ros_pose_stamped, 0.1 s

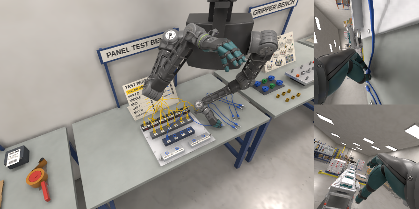R 439 58 738, 47 60 -65, 63 28 72, 96, tips 15 -12 123, 21 106 124, 4 106 125, -13 107 122. L 89 108 18, -20 79 -59, -97 -24 0, 2, tips 16 -35 124, 16 -60 125, 7 -45 63, -10 -43 56. Base. Camera 1067 -33 1109, -70 -24 -68, -25 97 -9
right_pose: {position: {x: 0.4394, y: 0.0583, z: 0.7379}, orientation: {x: 0.432, y: 0.798, z: 0.414, w: 0.073}}
right_gripper: {position: 0.0960}
right_thumb: {thumb_x: 0.0150, thumb_y: -0.0120, thumb_z: 0.1231}
right_index: {index_x: 0.0211, index_y: 0.1057, index_z: 0.1242}
right_middle: {middle_x: 0.0040, middle_y: 0.1062, middle_z: 0.1253}
right_ring: {ring_x: -0.0125, ring_y: 0.1067, ring_z: 0.1216}
left_pose: {position: {x: 0.0888, y: 0.1084, z: 0.0179}, orientation: {x: -0.701, y: 0.550, z: 0.358, w: 0.280}}
left_gripper: {position: 0.0025}
left_thumb: {thumb_x: 0.0155, thumb_y: -0.0347, thumb_z: 0.1240}
left_index: {index_x: 0.0161, index_y: -0.0595, index_z: 0.1249}
left_middle: {middle_x: 0.0067, middle_y: -0.0449, middle_z: 0.0630}
left_ring: {ring_x: -0.0099, ring_y: -0.0427, ring_z: 0.0562}
base: {forward: 0.0000, left: 0.0000, turn_left: 0.000}

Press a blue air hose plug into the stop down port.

right_pose: {position: {x: 0.4390, y: 0.0586, z: 0.7377}, orientation: {x: 0.432, y: 0.798, z: 0.414, w: 0.073}}
left_pose: {position: {x: 0.0955, y: 0.1015, z: 0.0486}, orientation: {x: -0.705, y: 0.560, z: 0.342, w: 0.269}}
left_gripper: {position: 0.0005}
left_thumb: {thumb_x: 0.0169, thumb_y: -0.0447, thumb_z: 0.1211}
left_index: {index_x: 0.0178, index_y: -0.0482, index_z: 0.1209}
left_middle: {middle_x: 0.0066, middle_y: -0.0450, middle_z: 0.0630}
left_ring: {ring_x: -0.0099, ring_y: -0.0427, ring_z: 0.0561}
base: {forward: 0.0001, left: 0.0000, turn_left: 0.000}
